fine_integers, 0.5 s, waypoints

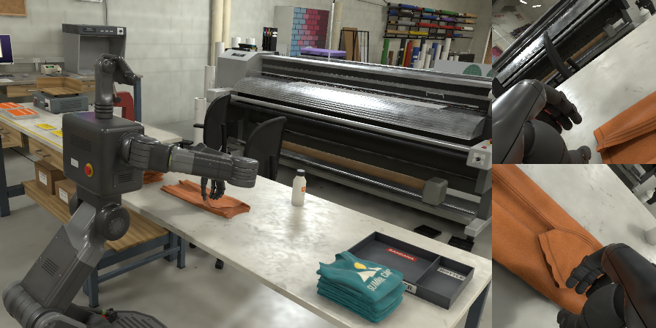R 376 -170 74, -11 -1 -99, 99 9 -11, 29, tips 15 25 124, 21 68 126, 4 69 125, -12 69 122, -28 71 109. L 460 140 104, 39 0 -92, -92 -1 -39, 29, tips 15 -25 124, 21 -68 125, 4 -69 125, -12 -69 122, -27 -71 109. Base. Camera -809 -1375 778, 72 62 -31, 66 -75 6
37591,-16982,7415,-20701,-22617,1306,2857,1496,2499,12420,2094,6846,12563,406,6867,12531,-1242,6929,12185,-2770,7092,10919,46019,13966,10378,-20074,19962,-4046,2856,1509,-2505,12423,2069,-6849,12516,396,-6872,12482,-1234,-6910,12168,-2747,-7067,10881,0,0,0

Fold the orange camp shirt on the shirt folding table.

38787,-18969,10259,-18298,-25179,243,2857,1489,2457,12397,2072,6911,12551,404,6861,12534,-1240,6933,12182,-2766,7056,10916,46030,13960,10378,-20070,19959,-4046,2904,1506,-2515,12423,2066,-6845,12517,399,-6877,12479,-1231,-6903,12204,-2742,-7073,10878,5,-2,0
